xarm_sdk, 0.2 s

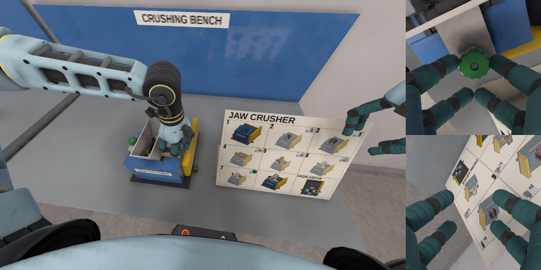R 331 -332 314, 0 -1 -100, 87 49 0, 36, tips 19 -26 131, 19 26 131, -19 26 131, -19 -26 131. L 350 100 182, 0 0 -100, 90 -44 0, 28, tips 19 23 131, 19 -21 131, -19 -7 127, -19 9 127. Camera 127 6 549, 60 5 -80, 9 -100 0
right.set_servo_cartesian([330.8, -332.5, 314.3, -179.8, 0.4, 119.6])
right.set_gripper_position(278)
right.move_thumb(18.5, -26.2, 130.8)
right.move_index(18.6, 26.4, 131.1)
right.move_middle(-18.6, 26.2, 131.1)
right.move_ring(-18.6, -26.4, 131.1)
left.set_servo_cartesian([349.9, 100.1, 182.5, 179.9, -0.2, 63.9])
left.set_gripper_position(212)
left.move_thumb(18.9, 22.6, 131.4)
left.move_index(18.6, -21.4, 131.2)
left.move_middle(-18.6, -7.2, 127.1)
left.move_ring(-18.6, 8.9, 127.1)

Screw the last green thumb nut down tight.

right.set_servo_cartesian([331.1, -332.8, 314.0, -179.8, 0.4, 119.6])
right.set_gripper_position(280)
right.move_thumb(18.5, -26.2, 131.6)
right.move_index(18.6, 26.3, 131.1)
right.move_middle(-18.6, 26.4, 131.2)
right.move_ring(-18.6, -25.8, 131.2)
left.set_servo_cartesian([357.9, 97.8, 183.2, 179.9, -0.2, 87.4])
left.set_gripper_position(319)
left.move_thumb(18.9, 31.6, 131.4)
left.move_index(18.6, -30.4, 131.2)
left.move_middle(-18.6, -23.2, 130.1)
left.move_ring(-18.6, 22.9, 130.1)
